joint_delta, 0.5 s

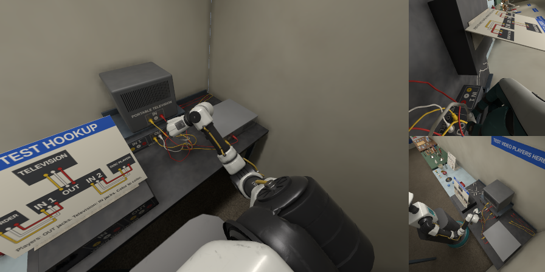R joints 21 26 112 61 -83 -84, 542 -234 174, 66 1 -75, -1 100 0, 1, tips 16 35 124, 16 57 126, 7 44 66, -10 42 58, -22 41 53. Torso joints 366. Base. Head -38 45. Camera 67 -55 668, 53 -43 -73, -62 -79 1

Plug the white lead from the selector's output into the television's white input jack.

R652414294438473405499t501511497i502489496m500501498r500501498l500501499 B500500500
